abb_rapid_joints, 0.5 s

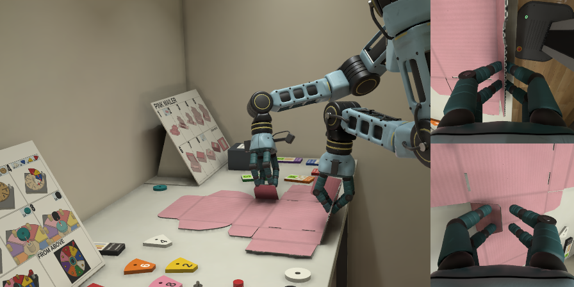R joints 39 21 -58 69 68 -78 -61, 451 -63 865, -20 36 -91, -5 92 38, 27, tips 19 -24 130, 19 19 129, -19 19 129, -19 -19 129. L joints -22 6 -42 117 -15 -92 46, 241 46 853, 11 1 -99, -99 -10 -11, 0, tips 19 6 129, 19 -6 129, -19 -5 129, -19 7 129. Torso joints 842. Base. Camera -57 1260 1263, 44 -88 -20, -90 -44 -4
T_ROB_R: MoveAbsJ [39.2,20.7,-57.7,69.0,68.2,-77.7,-61.4], vmax, fine, tool0;
T_ROB_R: g_MoveTo 27.3;
T_ROB_R: Set_thumb [18.6,-24.5,129.9];
T_ROB_R: Set_index [18.6,19.0,129.1];
T_ROB_R: Set_middle [-18.6,18.9,129.1];
T_ROB_R: Set_ring [-18.6,-19.0,128.9];
T_ROB_L: MoveAbsJ [-21.7,6.2,-42.3,116.6,-14.5,-91.8,46.0], vmax, fine, tool0;
T_ROB_L: g_MoveTo 0.0;
T_ROB_L: Set_thumb [18.7,6.5,129.1];
T_ROB_L: Set_index [18.6,-6.1,128.9];
T_ROB_L: Set_middle [-18.6,-5.4,128.5];
T_ROB_L: Set_ring [-18.6,7.1,129.1];
Set_torso [841.6];
Set_base [0.0,0.0,0.0];

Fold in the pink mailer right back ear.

T_ROB_R: MoveAbsJ [50.8,7.8,-66.3,44.1,62.3,-91.2,-64.1], vmax, fine, tool0;
T_ROB_R: g_MoveTo 18.9;
T_ROB_R: Set_thumb [18.6,-16.7,131.6];
T_ROB_R: Set_index [18.6,18.5,131.0];
T_ROB_R: Set_middle [-18.6,16.4,131.3];
T_ROB_R: Set_ring [-18.6,-17.8,131.1];
T_ROB_L: MoveAbsJ [-21.5,6.2,-42.0,115.8,-14.0,-91.3,45.6], vmax, fine, tool0;
T_ROB_L: Set_thumb [17.7,-12.5,118.1];
T_ROB_L: Set_index [18.6,23.7,107.1];
T_ROB_L: Set_middle [-17.6,22.6,108.5];
T_ROB_L: Set_ring [-18.6,-24.9,105.2];
Set_base [0.0,-0.1,0.0];
